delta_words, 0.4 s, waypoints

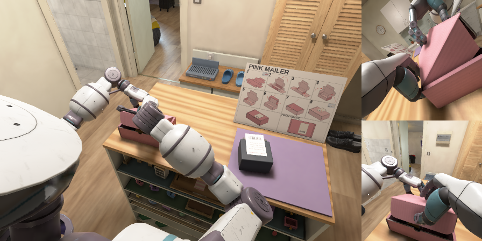R -187 619 702, -41 85 35, 34 -21 92, 58, tips 22 17 153, 30 96 154, 6 96 154. L -190 722 836, 32 94 -11, -88 34 33, 33, tips 21 -31 153, 29 -84 154, 6 -86 155. Base. Camera 1649, -2 68 73, 100 3 0

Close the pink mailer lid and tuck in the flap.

R away 1 tipaway 0 close 16t499507500i500500500m500500500 L right 0 tipaway 0 open 1t500500500i501498501m500500500 B500500500
